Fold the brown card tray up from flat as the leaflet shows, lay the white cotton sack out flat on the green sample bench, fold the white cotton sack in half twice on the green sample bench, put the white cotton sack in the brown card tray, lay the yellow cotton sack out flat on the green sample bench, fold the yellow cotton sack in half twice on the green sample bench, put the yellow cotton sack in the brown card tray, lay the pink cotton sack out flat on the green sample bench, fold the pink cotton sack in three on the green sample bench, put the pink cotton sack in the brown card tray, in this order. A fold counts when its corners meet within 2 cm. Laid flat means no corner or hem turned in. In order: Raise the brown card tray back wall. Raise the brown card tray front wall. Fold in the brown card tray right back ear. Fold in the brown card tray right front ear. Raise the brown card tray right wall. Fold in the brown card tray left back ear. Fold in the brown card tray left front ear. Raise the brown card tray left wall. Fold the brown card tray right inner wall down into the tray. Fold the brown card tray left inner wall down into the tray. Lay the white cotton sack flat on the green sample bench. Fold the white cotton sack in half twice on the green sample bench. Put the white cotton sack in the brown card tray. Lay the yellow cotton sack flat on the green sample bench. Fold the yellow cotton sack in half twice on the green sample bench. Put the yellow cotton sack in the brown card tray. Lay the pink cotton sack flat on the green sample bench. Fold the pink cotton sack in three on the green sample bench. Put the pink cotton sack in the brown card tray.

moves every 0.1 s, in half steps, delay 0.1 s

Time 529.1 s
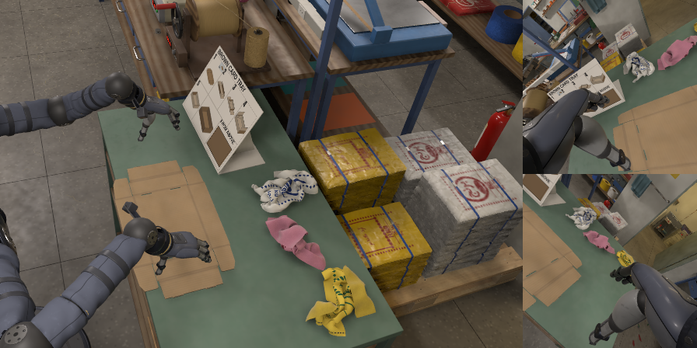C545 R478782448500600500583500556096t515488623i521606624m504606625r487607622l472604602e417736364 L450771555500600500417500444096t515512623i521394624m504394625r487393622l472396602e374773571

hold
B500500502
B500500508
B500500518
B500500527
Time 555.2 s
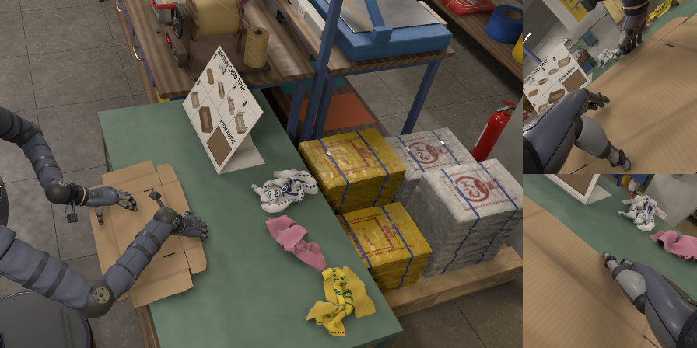C545 R472852521480597512581510557000t565596580i523581605m504584611r487578606l468568591e427799428 L417849535532594512412534466096t515512623i521394624m504394626r487393622l472396602e335818589

L497490499
L497484499
L497480499500502500500
L499476503499510503500
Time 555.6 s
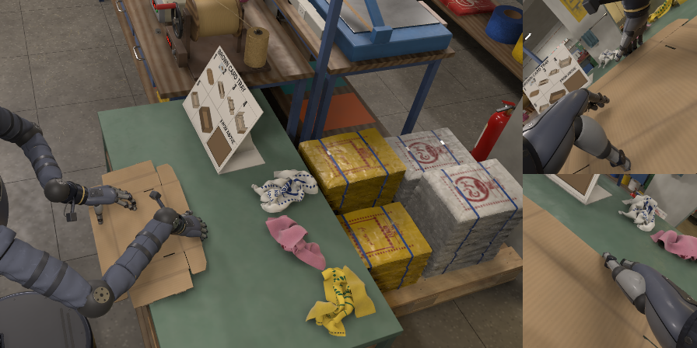C545 R472852521480597512581510557000t565596580i523581605m504584611r487578606l468568591e427799428 L417847535532594512412534466096t515512623i521394624m504394626r487393622l472396602e335818589

L504472507499518507500e511472535
L512466514499534512500e513450556
L518464522499548516500e508430572
L519464524497554517500e507418575
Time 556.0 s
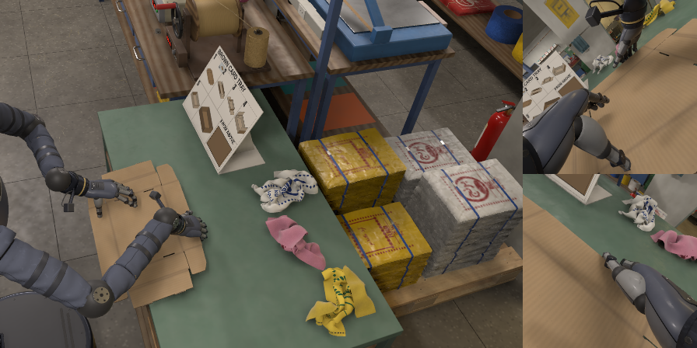C545 R472852521480597512581510557000t565596580i523581605m504584611r487578606l468568591e427799428 L418842537528596507407529480096t515512623i521394624m504394626r487393622l472396602e337812596

L518466522497556517500
L520476517499556516500
L524490512502556513500
L527502509503556510500
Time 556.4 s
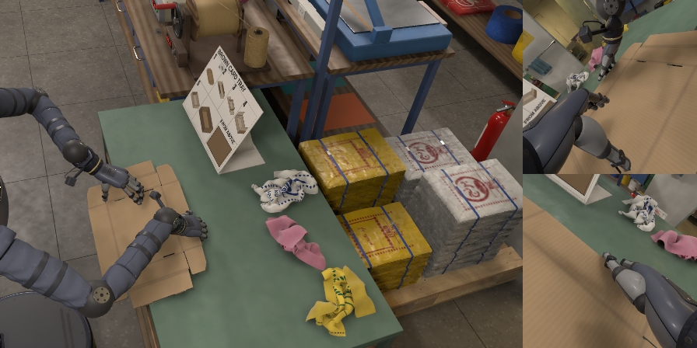C545 R472852521480597512581510557000t565596580i523581605m504584611r487578606l468568591e427799428 L421836541518598499403518514096t515512623i521394624m504394626r487393622l472396602e339795610

L527508509504556507500
L529510508504556507500
L529510508504558507500
L528510506504558507500
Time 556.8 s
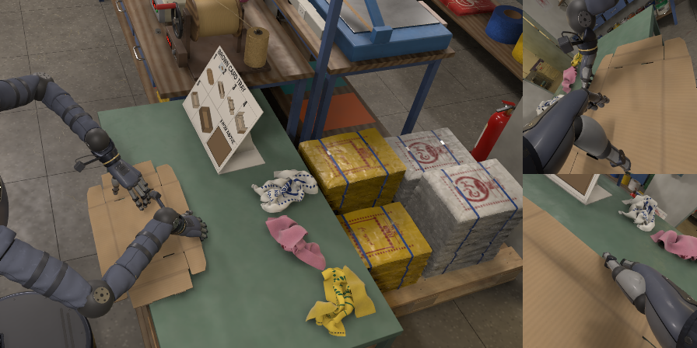C545 R472852521480597512581510557000t565596580i523581605m504584611r487578606l468568591e427799428 L427837542509600496419509558096t515512623i521394624m504394626r487393622l472396602e346784614

L528512506504554507500
L522526504504546507500
L516540501503536505500
L507550501501522502500
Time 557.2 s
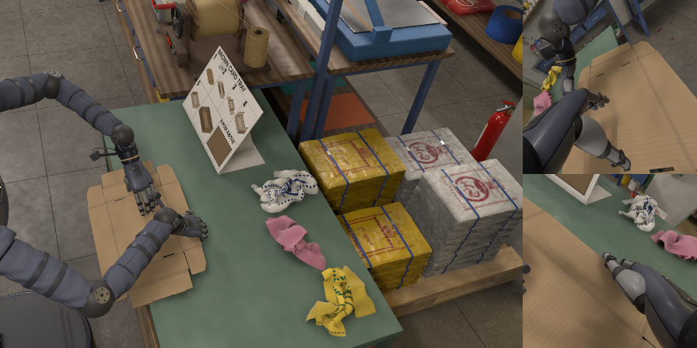C545 R472852521480597512581510557000t565596580i523581605m504584611r487578606l468568591e427799428 L432840544502600497448503585096t515512623i521394624m504394626r487393622l472396602e356780611

L503554501
L498548501
L497536499
Ri500499500 L496536500
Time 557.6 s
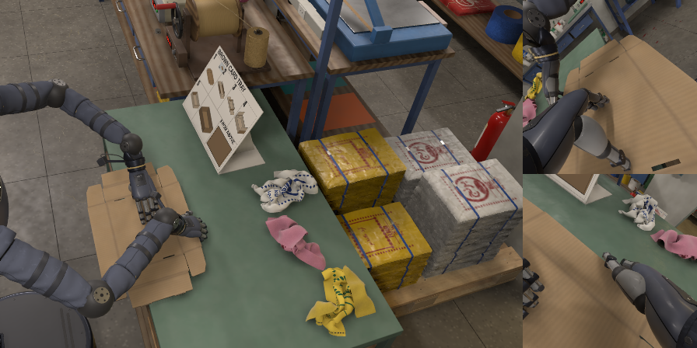C545 R472852521480597512581510557000t565596580i523581605m504584611r487578606l468569591e427799428 L434849544501600496456504590096t515512623i521394624m505394625r487393622l472396602e359785607

L496538502m499499501
L495538503505500504500m499498501
Ri500498499 Lt500497501m499497501
Lm499496501
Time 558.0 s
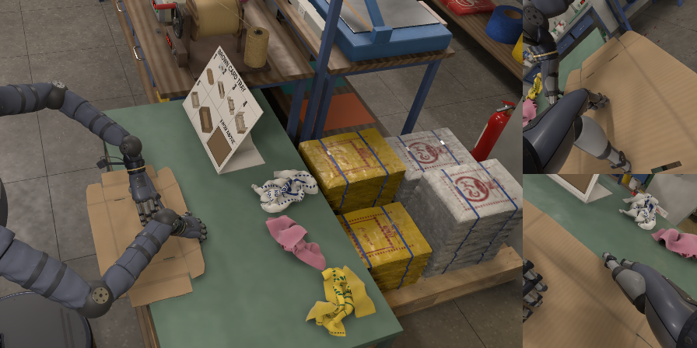C545 R471853520479597512581510557000t565596580i523581606m504584611r487578606l468569592e427800428 L434851543503600497456504590096t515515622i521394624m505396625r487393622l472396602e359786606

Rl500498498 Lt500496501
Ri500498498 Lm498496501
Rl501498498 Lt501495502m498495502
hold
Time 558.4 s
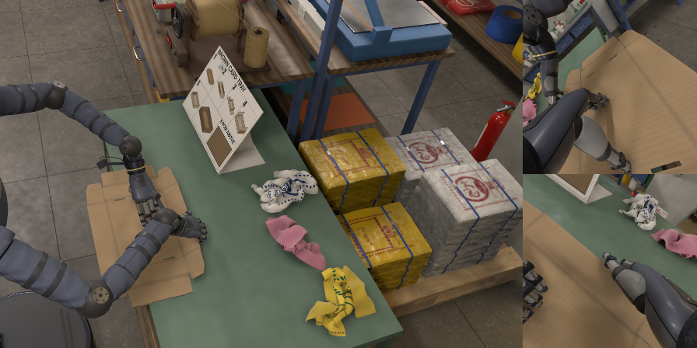C545 R471852520479597512581510557000t565596580i523580605m504584611r487578606l468569591e427800428 L434851543503600497456504590096t515515622i521394624m505395625r487393622l472396602e359786606

Ri501499498 L495532503t501494502
Lm498495501
Ri501499499
Lm498494500
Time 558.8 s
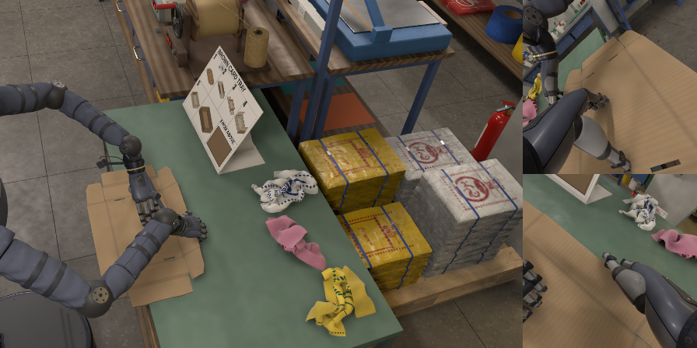C545 R471852521479597512581510557000t565596580i523580605m504584611r487578606l469568591e427799428 L434851544503600497456504590096t515513623i521394624m505395626r487393622l472396602e358786606

R500496500i500499499 Lt501494502
R495492498500500496500l500499499
R488488495501500493500
R481482489502498490500 Lm497494500
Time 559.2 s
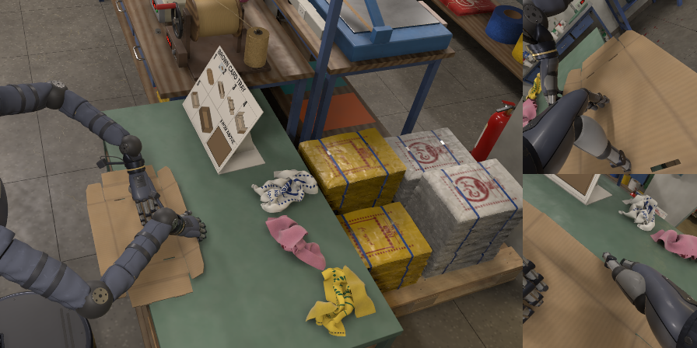C545 R471851520480597513582509557000t565596580i523581605m504584611r487578606l468569591e427800427 L434851544503600497456504590096t515513623i521394624m505395626r487393622l472396602e358786606

R476478488504498487500
R472476489505500484500 Lt501494502m497494500
R469480489504500482500i500497499e487502462
R467488488504500482500i500496499l500499500 Lm497497500
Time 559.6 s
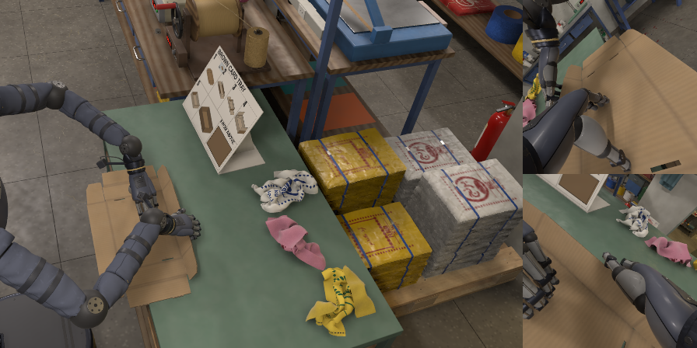C545 R466847518489598516582500557000t565596580i523582605m504584611r487578606l468568590e424800421 L434851543502600497457504590096t515513623i521394624m505391625r487393622l472396602e359786606

R466494486504500482500 Lm496498500
R463502485505500484500i500495499
R462510483505500484500 Lm497500501
R463518485505500484500i500494498 Lt501493502m497501501
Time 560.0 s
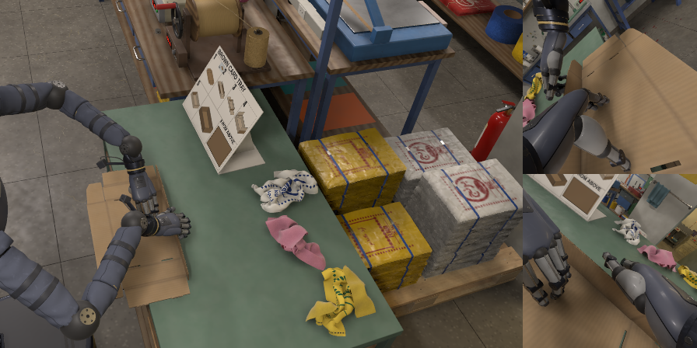C545 R460844516502598519581487557000t565596580i523583605m504584611r487578606l468568590e420802414 L434851543502600497457503590096t515513623i521394624m504390625r487393622l472396602e359786606

R468522485504500487500l500501501
R474522489502500490500i500493498 Lm497502501
R483520493501500493500 Lm498503501
R497512499
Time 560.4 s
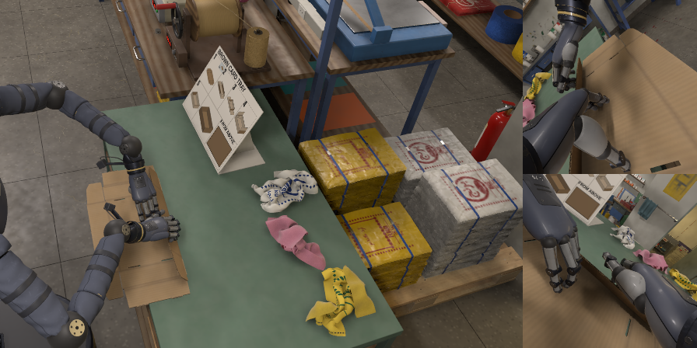C545 R454846513513596523579476556000t565596580i523582605m504584611r487578606l468568591e414807409 L434851543502600498457503590096t514513623i521394624m503390624r487393622l472396602e359786606

R511504503i501492498 Lm499504502
R527496509 Lm499505502
R536490513 Lt502491502
R543486514 Lt502491503m499506503
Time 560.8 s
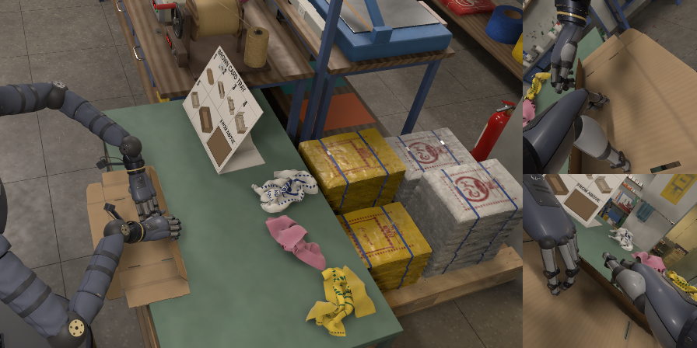C545 R456845514515596524579474555000t565596580i524578604m504584611r487578606l468569591e415807410 L434851543502600498457503590096t514514622i521394624m503390624r487393622l472396602e359786606

R539474511i499498500e526478511
R526450498498502496500i499499500e524472499 Lm499507503
R502434481499506489500i500504501 Lt502490503
R468434463502510481500i500505501 Lm499508502
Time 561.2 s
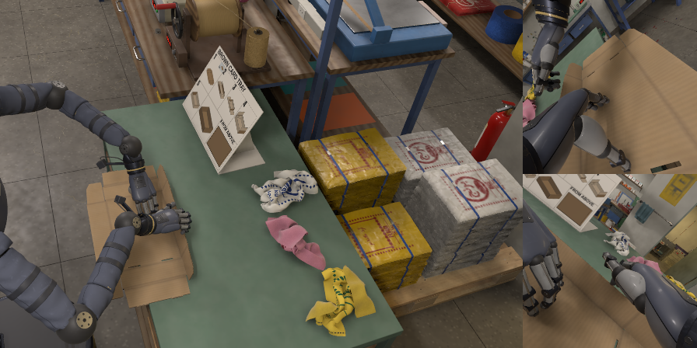C545 R463837516516596523579474555000t565596580i523575604m504584611r487578606l468569591e420802412 L434851543503600497457504590096t515513623i521394624m504391625r487393622l472396602e359786606

R447446453502512477500 Lm499509502
R451460457501512479500
R468478473500510487500 Lm499509502
R488494490499504494500 Lm499510502
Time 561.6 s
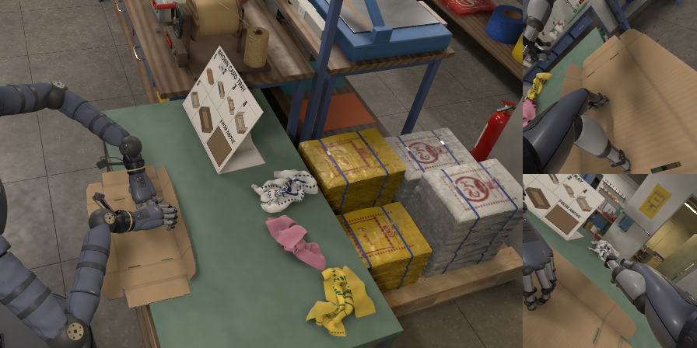C545 R454824507532592523578461549000t565596580i523580605m504584611r487578606l468569591e416803404 L434851543503600497457504590096t515513623i521394624m504391625r487393622l472396602e359786606

Lt502489503
R504504500 Lm499511502
hold
Rt501499501i500501502 Lm499512502
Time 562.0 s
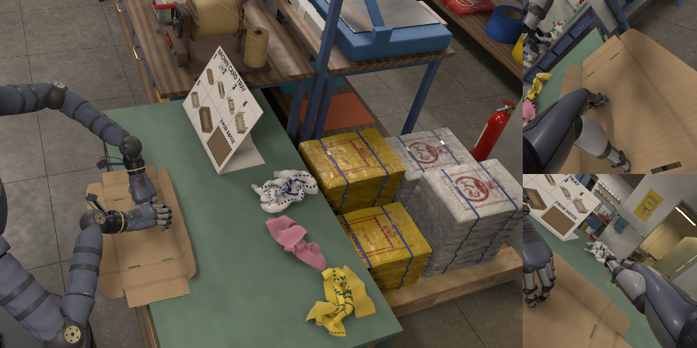C545 R452822505535591522578458547000t565596580i523580605m504584611r487578606l468569591e414803403 L434851543503600497457504590096t515514623i521394624m504391625r487393622l472396602e359786606

Rt510485510i499505510m500502503r500501501 Lt503488503
Rt509455529i499513518m500505506r500505505l501504505
Rt487426541i498520516m500515512r500516513l502514512 Lt503487504m500513502
Rt446411533m500516511r501522513l502530511
